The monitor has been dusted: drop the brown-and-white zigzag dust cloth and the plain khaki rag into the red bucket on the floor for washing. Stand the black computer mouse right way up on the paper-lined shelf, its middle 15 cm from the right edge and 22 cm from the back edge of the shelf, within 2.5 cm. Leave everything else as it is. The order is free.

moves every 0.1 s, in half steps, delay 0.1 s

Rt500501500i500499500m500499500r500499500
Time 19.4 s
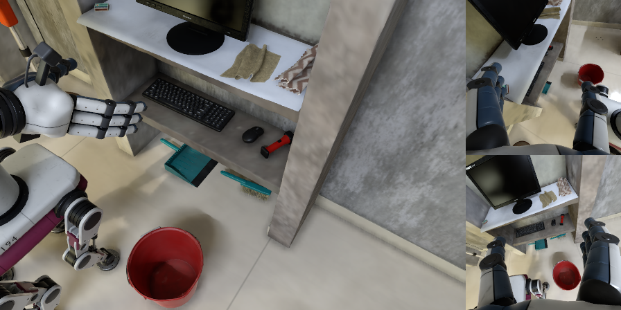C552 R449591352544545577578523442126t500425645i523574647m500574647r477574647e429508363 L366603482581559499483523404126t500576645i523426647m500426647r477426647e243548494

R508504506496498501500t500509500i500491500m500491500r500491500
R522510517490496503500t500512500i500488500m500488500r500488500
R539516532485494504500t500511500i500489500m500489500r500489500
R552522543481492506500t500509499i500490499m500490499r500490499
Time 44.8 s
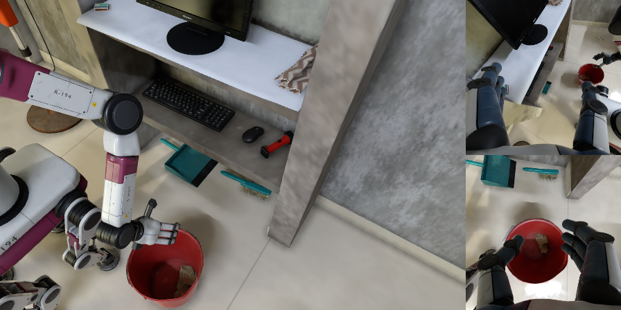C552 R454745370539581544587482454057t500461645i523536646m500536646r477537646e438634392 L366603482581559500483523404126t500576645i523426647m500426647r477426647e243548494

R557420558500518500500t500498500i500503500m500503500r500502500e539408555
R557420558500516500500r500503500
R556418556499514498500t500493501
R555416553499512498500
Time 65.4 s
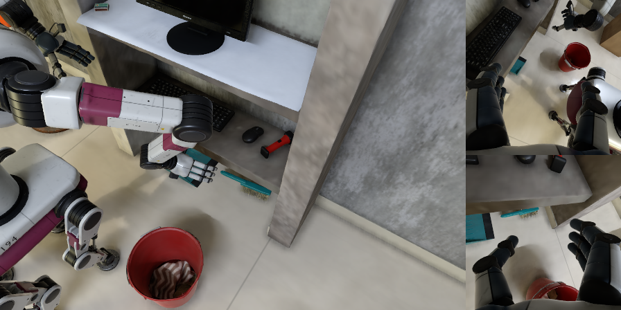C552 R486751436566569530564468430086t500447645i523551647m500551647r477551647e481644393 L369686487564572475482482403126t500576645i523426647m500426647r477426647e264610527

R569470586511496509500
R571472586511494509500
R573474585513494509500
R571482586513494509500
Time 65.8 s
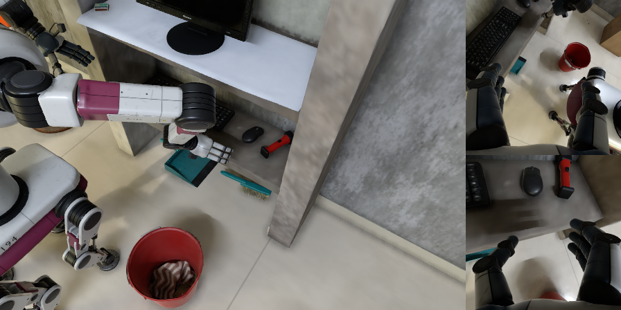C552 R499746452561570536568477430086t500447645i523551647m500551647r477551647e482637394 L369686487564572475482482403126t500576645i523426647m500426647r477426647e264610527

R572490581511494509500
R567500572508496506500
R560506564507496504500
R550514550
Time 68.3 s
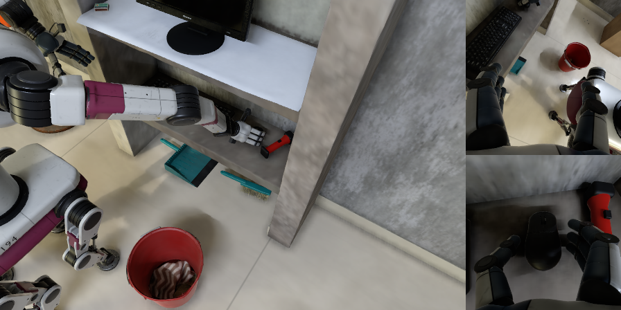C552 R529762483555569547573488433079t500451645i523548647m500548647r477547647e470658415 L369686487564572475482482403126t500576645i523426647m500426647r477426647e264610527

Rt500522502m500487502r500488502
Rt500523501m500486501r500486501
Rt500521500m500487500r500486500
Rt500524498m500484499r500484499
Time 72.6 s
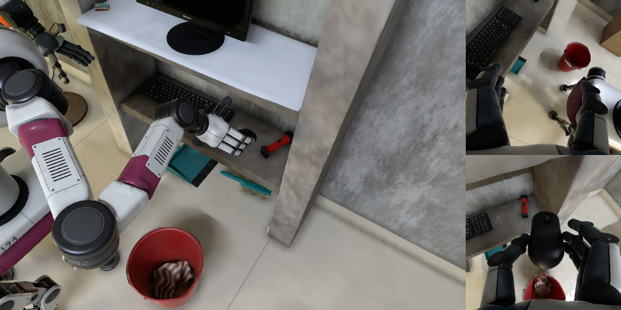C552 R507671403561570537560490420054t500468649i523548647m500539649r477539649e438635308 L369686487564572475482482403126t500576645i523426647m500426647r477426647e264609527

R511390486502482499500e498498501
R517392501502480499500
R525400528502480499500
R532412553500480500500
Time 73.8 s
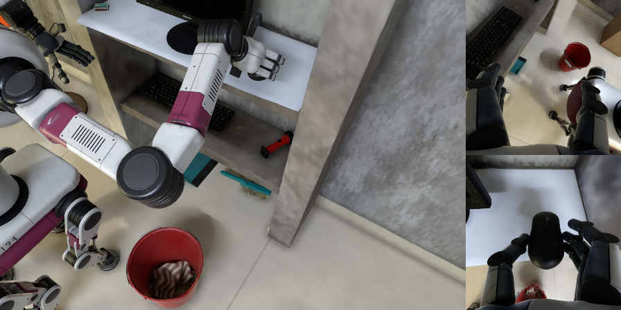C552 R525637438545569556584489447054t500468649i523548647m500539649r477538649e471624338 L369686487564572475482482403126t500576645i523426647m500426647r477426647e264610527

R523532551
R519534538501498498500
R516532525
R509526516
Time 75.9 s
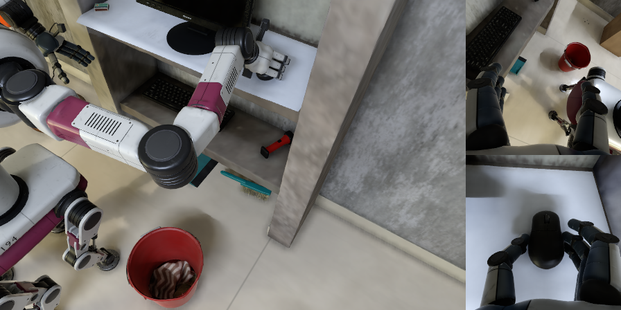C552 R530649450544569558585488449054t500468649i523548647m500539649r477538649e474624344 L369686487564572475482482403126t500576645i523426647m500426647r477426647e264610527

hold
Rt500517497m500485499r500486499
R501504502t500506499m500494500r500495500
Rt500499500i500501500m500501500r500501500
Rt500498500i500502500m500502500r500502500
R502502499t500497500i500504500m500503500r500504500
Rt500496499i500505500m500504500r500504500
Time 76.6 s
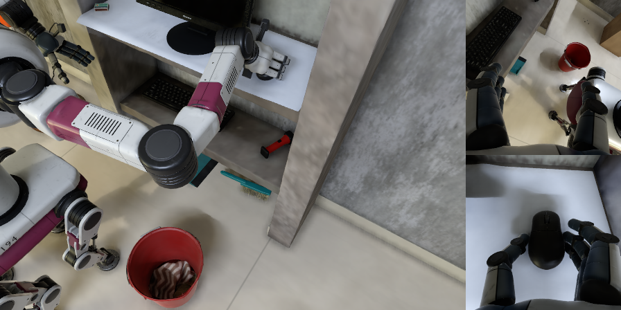C552 R530650450544569558585488449058t500466649i523549647m500542649r477540650e474624344 L369686487564572475482482403126t500576645i523426647m500426647r477426647e264610527

Rt500486497i500511500m500510499r500510498
Rt500479496i500515500m500516498r500516497
Rt500484497i500514500m500512498r500511498
Rt500491498i500506500m500504498r500504499
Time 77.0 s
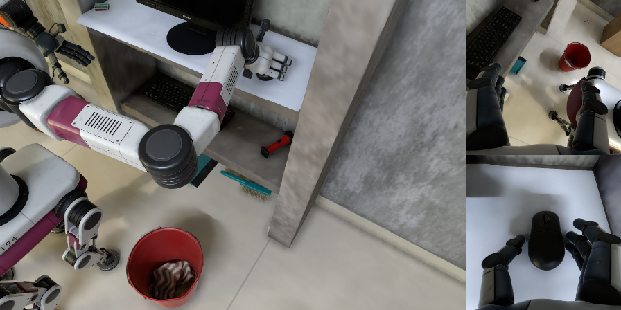C552 R530650450544569558585488449083t500453647i523562647m500553648r477552648e474624344 L369686487564572475482482403126t500576645i523426647m500426647r477426647e264610527

Rt500498499i500499500m500497499r500497499
Ri500495499m500494499r500496499
Ri500494500
Ri500494500
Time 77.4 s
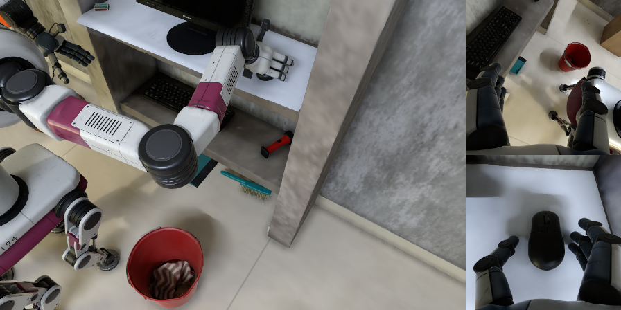C552 R530650450544569558585488449085t500449645i523562647m500552647r477551647e474624344 L369686487564572475482482403126t500576645i523426647m500426647r477426647e264610527

Ri500494500
Ri500493500
Ri500493500
Ri500494500
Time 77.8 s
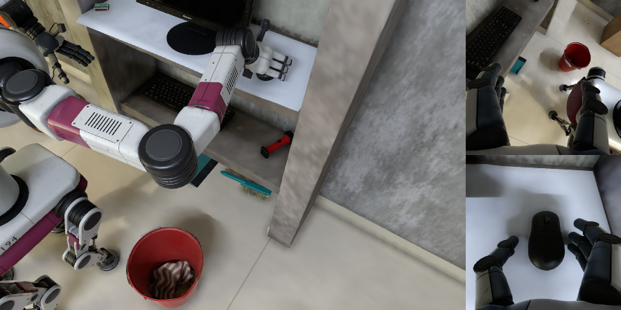C552 R530650450544569558585488449085t500448645i523555647m500550646r477550646e474624344 L369686487564572475482482403126t500576645i523426647m500426647r477426647e264610527

hold
hold
hold
R496490495
R491476490
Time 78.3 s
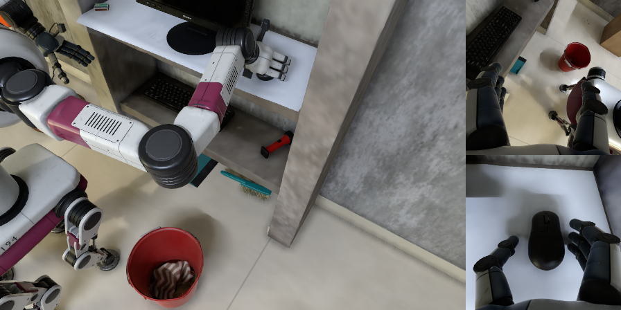C552 R530649450544569558585488449084t500448645i523550647m500550646r477550646e474624344 L369686487564572475482482403126t500576645i523426647m500426647r477426647e264610527

R484460482
R479450473
R472440460
R464432454
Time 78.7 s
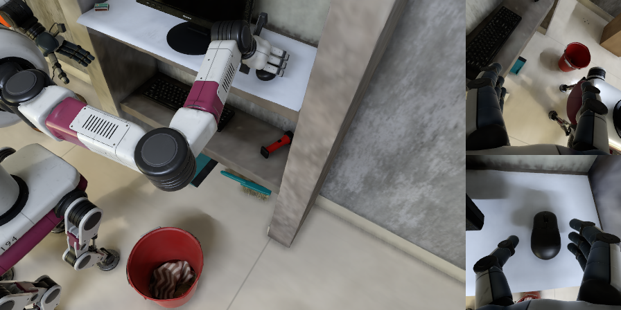C552 R526639444544569558585488449084t500448645i523550647m500550646r477550646e472624340 L369686487564572475482482403126t500576645i523426647m500426647r477426647e264610527

R463430451
R463436451498498501500
R466446456
R470454461
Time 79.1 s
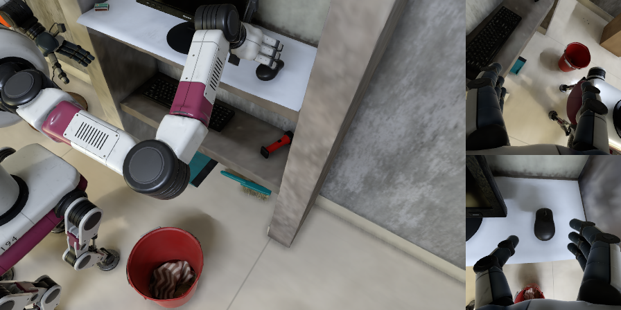C552 R519627435544569558586488450084t500448645i523550647m500550646r477550646e469624335 L369686487564572475482482403126t500576645i523426647m500426647r477426647e264610527

R476462469
R482472474
R488484487
hold
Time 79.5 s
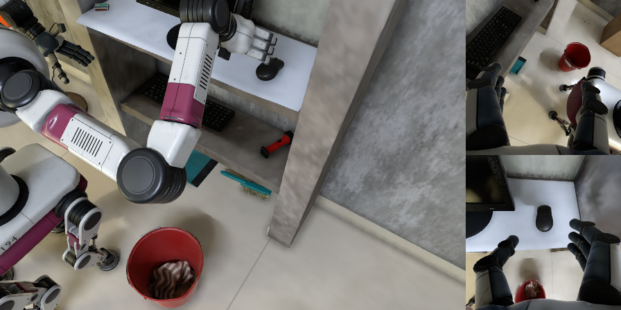C552 R514619428544569558586488450084t500448645i523550647m500550646r477550646e467625333 L369686487564572475482482403126t500576645i523426647m500426647r477426647e264610527

R500500500
hold
R500500500
hold
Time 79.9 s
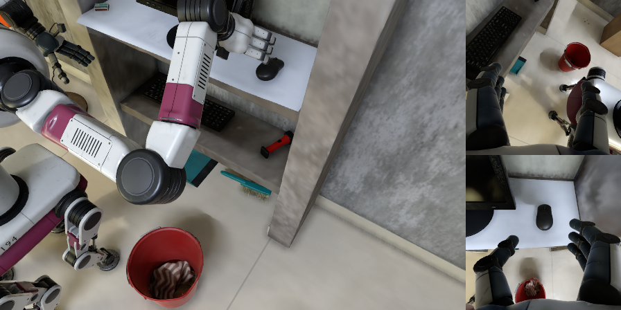C552 R514619428544569558586488450084t500448645i523550647m500550646r477550646e467625333 L369686487564572475482482403126t500576645i523426647m500426647r477426647e264610527

R500498500
R500496500
hold
hold
hold
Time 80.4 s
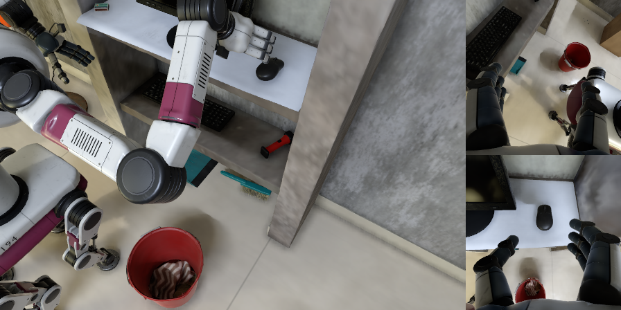C552 R514619428544569558586488450084t500448645i523550647m500550646r477550646e468625333 L369686487564572475482482403126t500576645i523426647m500426647r477426647e264610527

hold
hold
hold
hold
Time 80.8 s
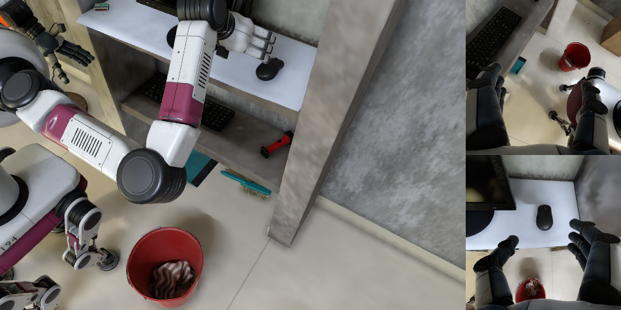C552 R514619428544569558586488450084t500448645i523550647m500550646r477550646e468625333 L369686487564572475482482403126t500576645i523426647m500426647r477426647e264610527

hold
hold
hold
hold
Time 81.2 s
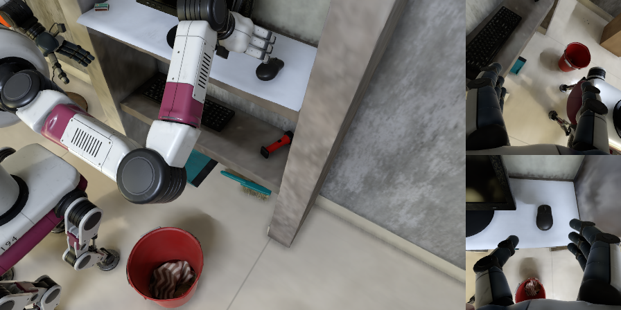C552 R514619428544569558586488450084t500448645i523550647m500550646r477550646e468625333 L369686487564572475482482403126t500576645i523426647m500426647r477426647e264610527

done
